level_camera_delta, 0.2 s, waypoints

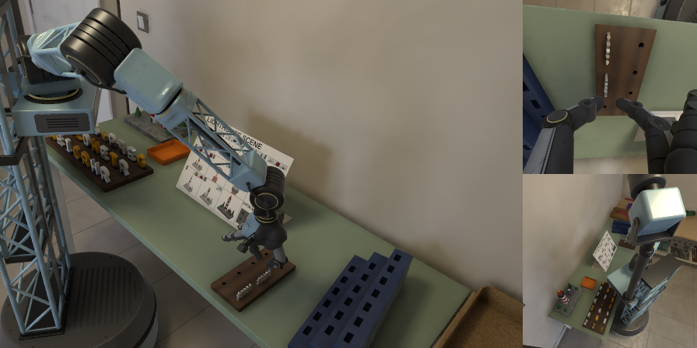R 77 846 887, 6 98 18, -74 -8 67, 19, tips 0 -22 176, 30 125 157, 0 20 178, -30 122 160. Base. Camera 951, 4 54 84, 100 -8 0

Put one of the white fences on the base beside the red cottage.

R502510497499500499501t500500500i500499500m500500500r500504496 B500500500
